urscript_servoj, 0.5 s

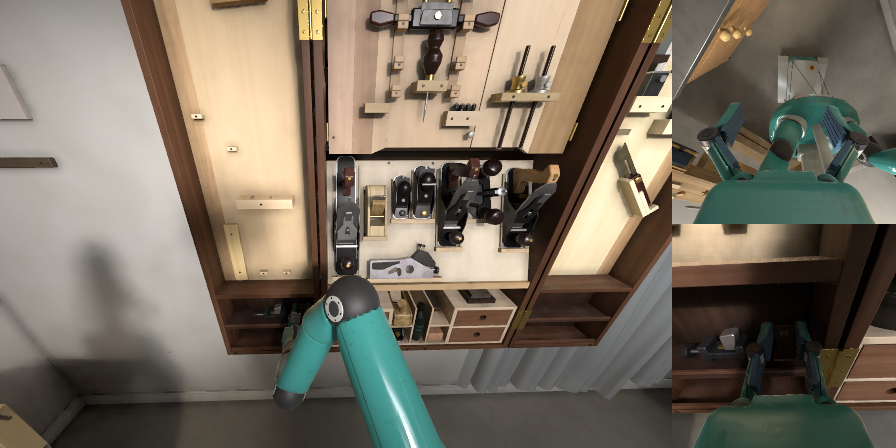R joints 5 41 126 -143 93 -23, 568 -376 1001, 71 -71 0, -71 -71 0, 29. L joints -22 12 72 -19 104 18, 415 197 1230, 0 0 -100, 0 -100 0, 96. Torso joints 530. Camera 125 -67 1540, 63 -66 -42, -73 -69 0
servoj([0.0862, 0.7081, 2.2053, -2.4955, 1.6315, -0.3945]) # right
rq_move(179) # right
servoj([-0.3820, 0.2036, 1.2502, -0.3334, 1.8108, 0.3226]) # left
rq_move(0) # left
set_torso([0.530])

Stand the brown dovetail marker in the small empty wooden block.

servoj([-0.0420, 0.6803, 2.3647, -2.3599, 1.7479, -0.3232]) # right
rq_move(194) # right
